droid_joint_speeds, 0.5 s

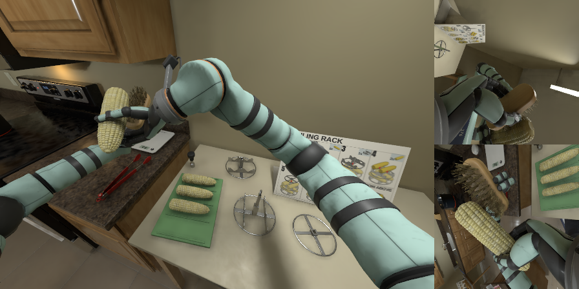R joints 85 22 -36 102 -116 78 -39, 377 180 1306, -20 98 9, 27 14 -95, 26, tips 11 19 104, 14 57 104, 3 57 104. L joints 64 53 -57 73 -7 102 -153, 495 168 1288, -34 -19 92, 5 97 22, 37, tips 12 -13 104, 17 -63 105, 3 -63 106. Torso joints 301. Base. Camera 120 -6 1445, 80 -7 -60, -8 -100 1

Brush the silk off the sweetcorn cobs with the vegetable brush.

[-0.02, 0.00, -0.01, 0.00, 0.00, -0.01, 0.00, 0.89, 0.000, 0.000, 0.000, 0.000, 0.000, 0.000, -0.001, 0.002, 0.000, -0.52, 0.25, 0.41, 0.25, -0.04, -0.43, -0.15, 0.72, 0.000, 0.000, 0.000, 0.000, 0.000, 0.000, 0.000, 0.000, 0.000, 0.005, 0.000, 0.000, 0.000]
